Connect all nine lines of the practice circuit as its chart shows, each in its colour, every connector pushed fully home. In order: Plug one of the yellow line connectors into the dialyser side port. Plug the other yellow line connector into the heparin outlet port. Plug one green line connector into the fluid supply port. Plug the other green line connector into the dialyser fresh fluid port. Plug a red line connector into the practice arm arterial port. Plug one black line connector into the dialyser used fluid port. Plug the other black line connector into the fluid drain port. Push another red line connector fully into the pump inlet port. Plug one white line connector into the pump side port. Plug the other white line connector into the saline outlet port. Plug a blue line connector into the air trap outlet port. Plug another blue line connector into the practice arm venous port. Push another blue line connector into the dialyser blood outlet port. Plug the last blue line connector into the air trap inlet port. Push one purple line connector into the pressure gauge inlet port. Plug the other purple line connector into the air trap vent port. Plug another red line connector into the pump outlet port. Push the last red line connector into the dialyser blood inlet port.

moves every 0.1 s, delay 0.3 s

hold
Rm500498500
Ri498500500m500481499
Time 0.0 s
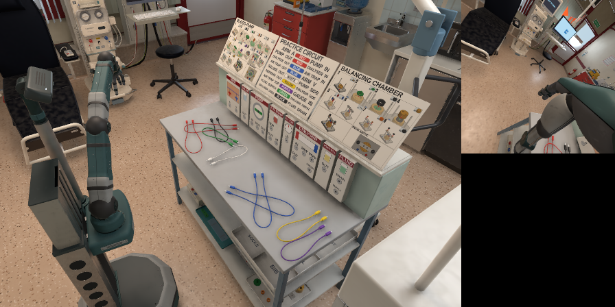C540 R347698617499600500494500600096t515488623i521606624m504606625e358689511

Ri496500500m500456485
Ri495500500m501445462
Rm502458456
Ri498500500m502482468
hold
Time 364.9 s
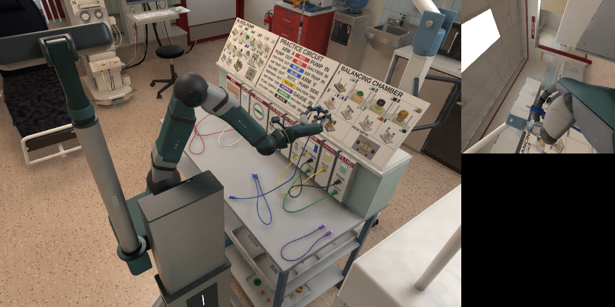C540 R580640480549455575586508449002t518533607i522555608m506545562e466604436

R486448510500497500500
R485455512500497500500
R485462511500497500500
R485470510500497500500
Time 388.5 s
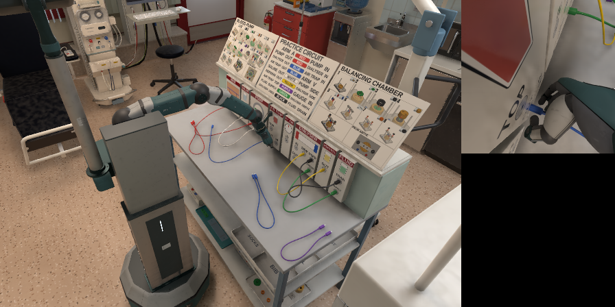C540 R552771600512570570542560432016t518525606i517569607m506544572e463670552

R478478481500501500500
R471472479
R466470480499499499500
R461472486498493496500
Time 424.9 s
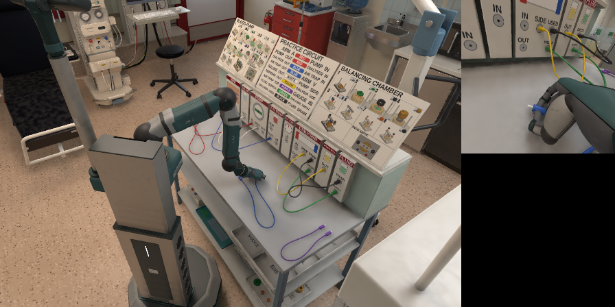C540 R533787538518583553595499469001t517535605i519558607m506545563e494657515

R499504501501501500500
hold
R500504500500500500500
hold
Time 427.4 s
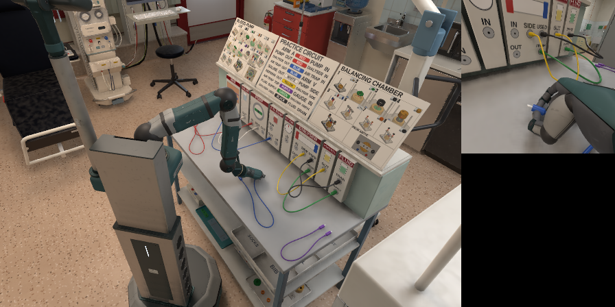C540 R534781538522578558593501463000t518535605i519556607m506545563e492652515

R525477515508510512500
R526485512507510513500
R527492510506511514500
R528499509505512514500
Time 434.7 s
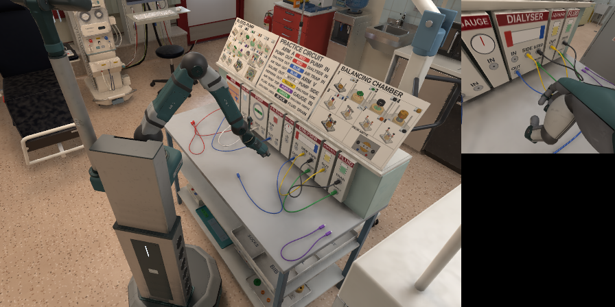C540 R531746539497586551589526461016t517525606i517569608m506544574e466618507

R474515493491484493500
R474519493491484493500
R474525492491485494500
R475536492492487494500
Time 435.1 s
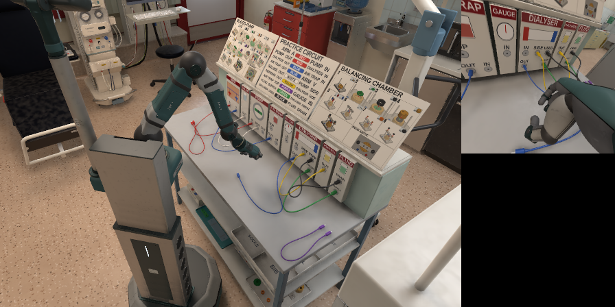C540 R519752535497593537598510484016t517525606i517569608m506544574e466618507

R479544493493488494500
R487546495495492496500
R494543498497496498500
R498534500499498499500
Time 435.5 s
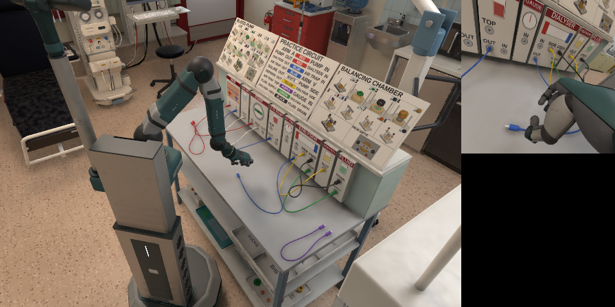C540 R510768531499597525600500502016t517525606i517569608m506544574e476628511

R499524501
R500512501
hold
R500500500
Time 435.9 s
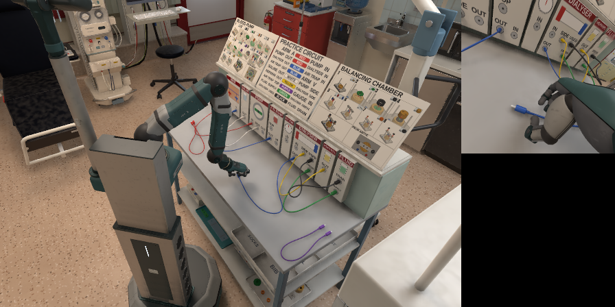C540 R509781531500597524600499505016t517525606i517569608m506544574e486642515

hold
R500500501
R501502506500498500500
R502504512500497500500
R501505515500496500500
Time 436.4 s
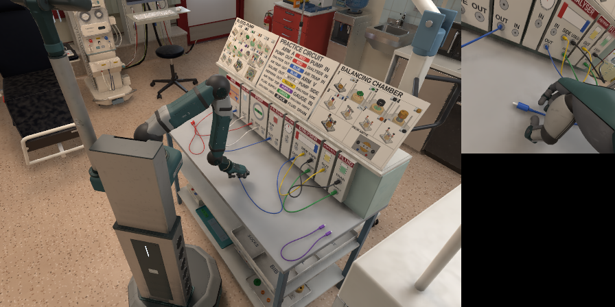C540 R509781531500597524600499505016t517525606i517569608m506544574e487644516

R500506515500497500500
R500508511500498500500
R501510506500499500500
R501509503
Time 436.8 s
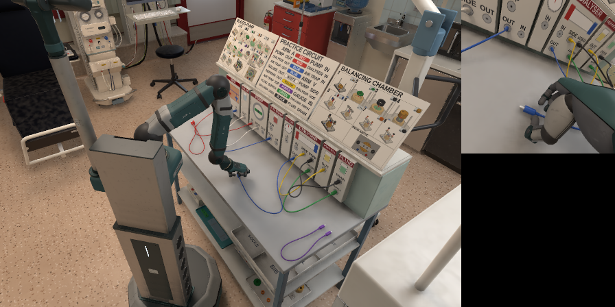C540 R509784537498597524600499509016t517525606i517569608m506544574e486646519

R500507501
R499503501500500500500
R499501500
R500501500
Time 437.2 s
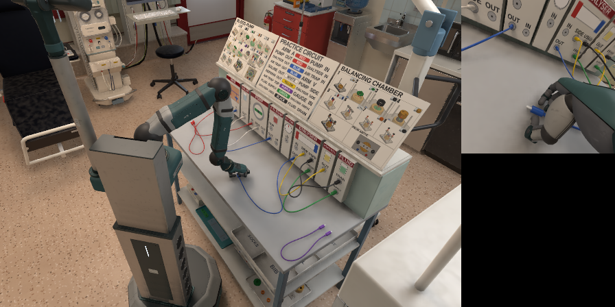C540 R509787538498597524599499511016t517525606i517569608m506544574e488649521

hold
hold
Rt501505500i501495500
hold
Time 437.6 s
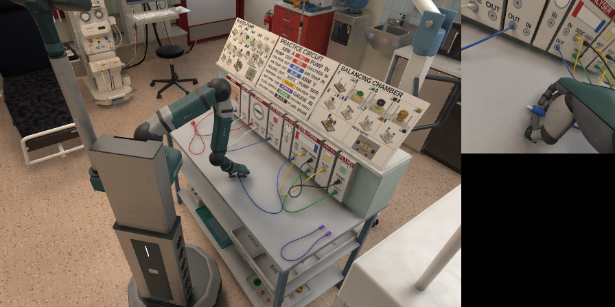C540 R509787538498597524599499511016t517525606i517569608m506544574e488649521

Ri500495500
Ri500495500
Ri500495500
Rt500501500i501495500
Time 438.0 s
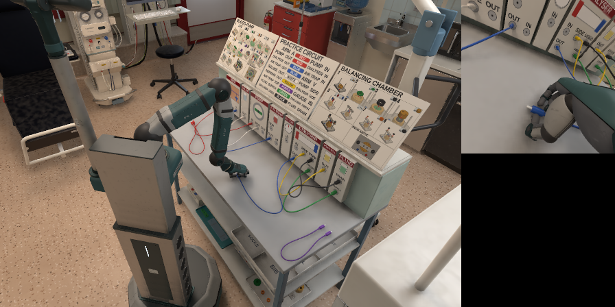C540 R509787538498597524599499511010t518529606i518564608m506544574e488650521

Rt500503500i501495500
Rt500504500i501495500
Ri500495500
Rt500501499i500499499
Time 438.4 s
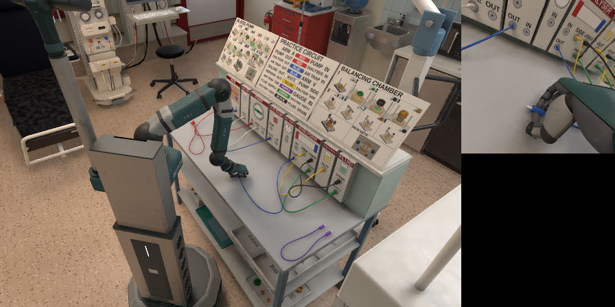C540 R509787538498597524599499511004t518532606i519558608m506543574e488650521

Rt500503498i500496497m500500498
Rt500507497i501494496m500500497
R500500500m500500497
Rt501507497i502492496m500500497
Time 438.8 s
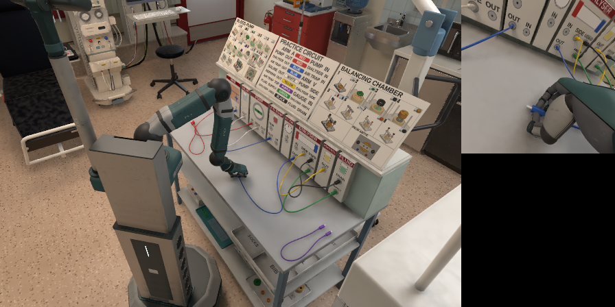C540 R509787538498597524599499511003t518533606i518557608m506544574e488650521

Rt500505498i501494498m500500497
Rt500502499i500496499m500500497
Rm500500497
R500500500501501500500m500500497
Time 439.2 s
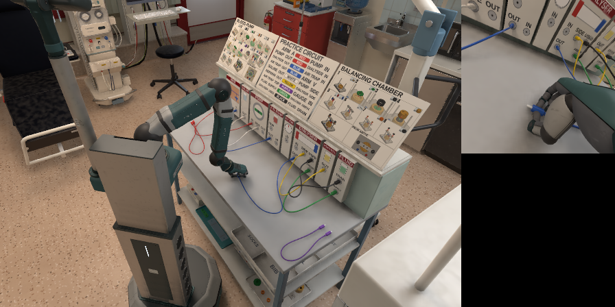C540 R509787538498597524599499511002t518534606i519557608m506544570e488650521

R500502499504505500500i501496498m500500497
R499504499507509501500
R499504498510512500500t500503499m500501498
R499504498512513500500t500503499i501495498
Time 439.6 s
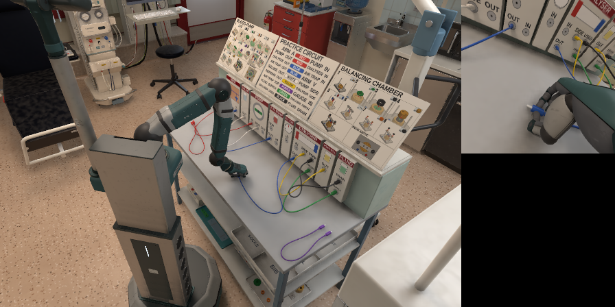C540 R509787538499596527600499508002t518534606i518557608m506544566e488650521

R498504499514514499500t500504498i501494497
R498505500514513499500t501505498i501493497m500500499
R498505500513512498500
R499504500512510498500t501506498i501492497
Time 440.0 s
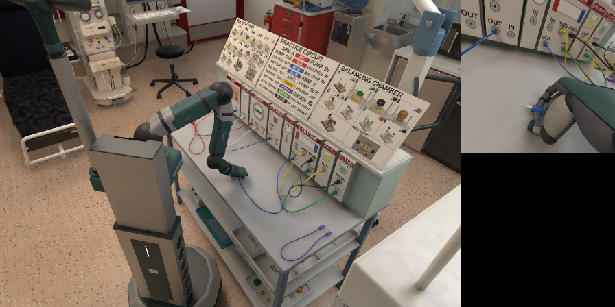C540 R509787538506590542599499489002t518534606i519557608m506545564e490655521

R499504500507506499500
hold
hold
Rt501508496i502490495
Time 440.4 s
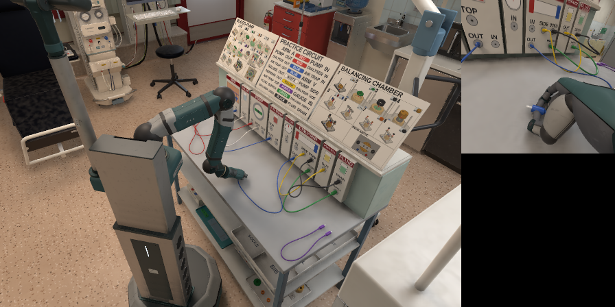C540 R510787539514582555597499476002t518534605i519557607m506545563e492660522

Rt502514493i503485492
Rt502517490i503482489
Rt501518490
hold
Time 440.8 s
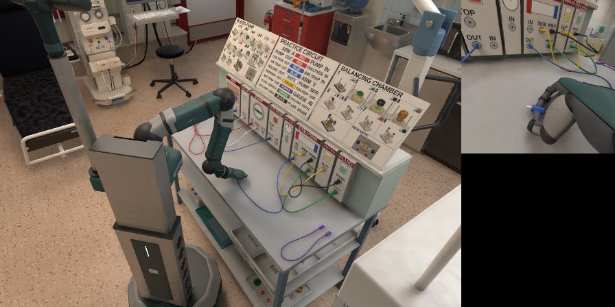C540 R509787539514582555597500476001t519535605i520557607m506545563e492660522

hold
R500496502502501499500
R501488504504502498500
R504480508507503497500t502516491i504484491m500501499
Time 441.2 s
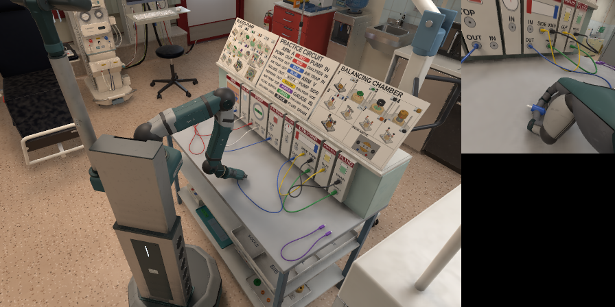C540 R510787539514582555597499476001t519535605i519556606m506544563e492660522

R508475511509504499500t501512493i502487493
R516473517510506504500t501508496i502491496m500501498
R523474523510507509500m500500499
R526478526509508513500
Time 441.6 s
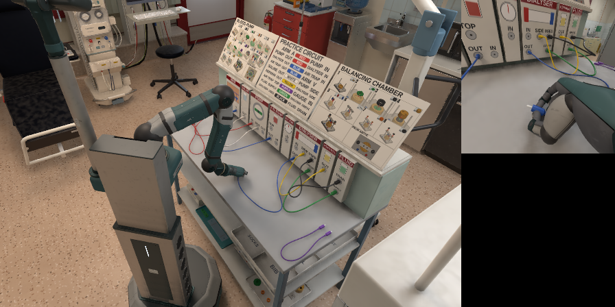C540 R512778543519576563596501470001t518535606i520556608m506545562e490655522

R526482526508509514500t501509495m500500501
R526485526507509515500t501511494i501488493
R526487526506510515500t501513493i501486492
R527490526506510514500t502515492i502485491
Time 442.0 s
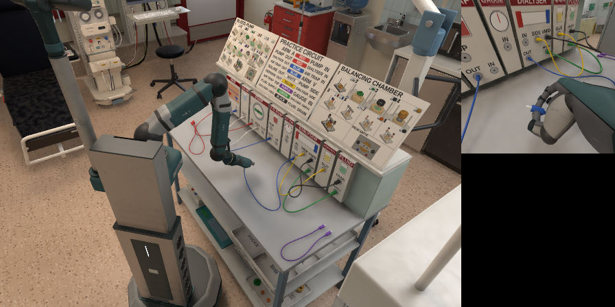C540 R522770553514570570590520462002t518534606i520557608m506545562e483642523

R527493526505510514500t502517490i503484489
R527497526504511514500t503518489i503482488
R528500526504512514500
R528504528503512514500
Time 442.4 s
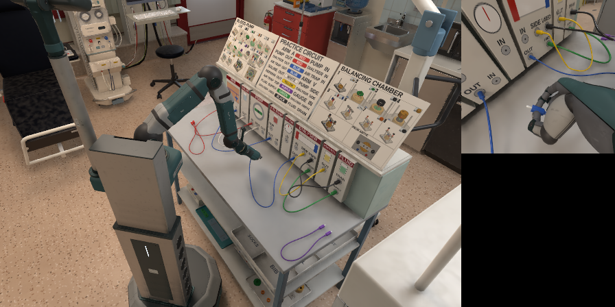C540 R534765566510566574575544450001t517535606i519556608m506546562e479638524

R528506529503512513500
R527510527502512512500
R526512523501511511500
R522511518500508508500
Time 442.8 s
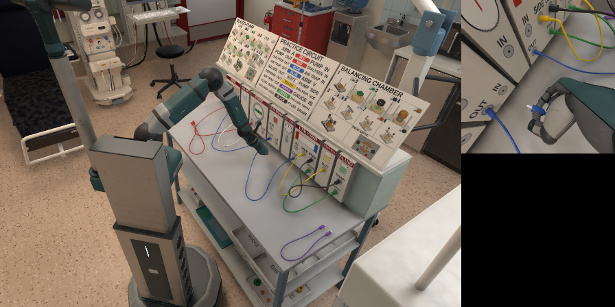C540 R545767577510565575557558442001t518535606i519556608m506546562e480643529

R517509512500505505500
R509505505500503502500
R503501501
Rt502515492i503486491
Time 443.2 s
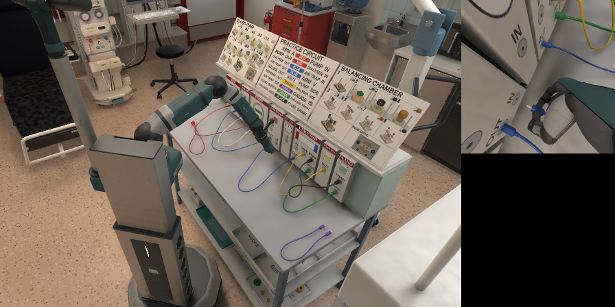C540 R555772586511566574541565436001t518535606i519556608m506546562e484654533

Rt501511495i502489494m500500499
R501500500t501508496i502492496
R502500501
R504500501i501491495
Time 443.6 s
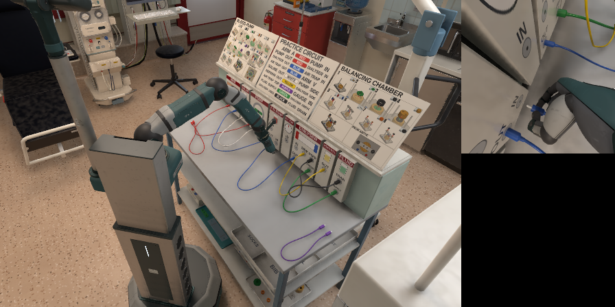C540 R555772586512566574540565436002t518534606i519556608m506546562e484655533

R505500502
R505500502
R505500502
R505500502
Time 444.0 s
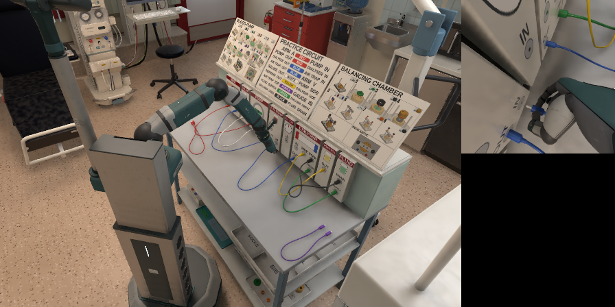C540 R556772586512566574540565436002t518534606i518556608m506546562e484656533

R504501502
R504500502
R504499502
R503499501
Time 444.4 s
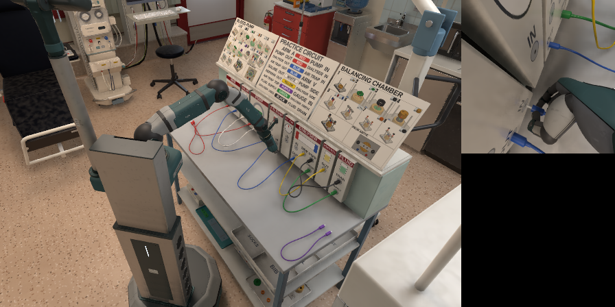C540 R558772587512566574541565436002t518534606i518556608m506546562e485657533

R502499501
Rt502510495i502489494m500500501
Rt502512494i503488493
Rt502514492i503486491
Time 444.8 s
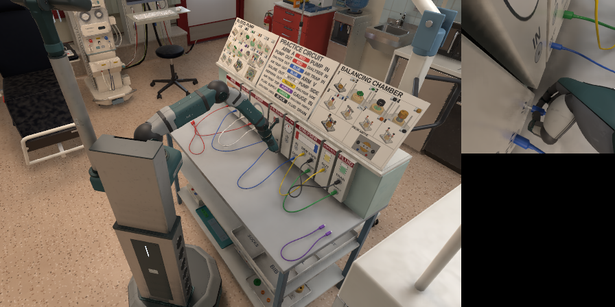C540 R559772588512566574540565436002t517534606i518556608m506546562e485658533

Rt503517490i504484489
R502498501t503518489i504482488
R502497501
R503496501
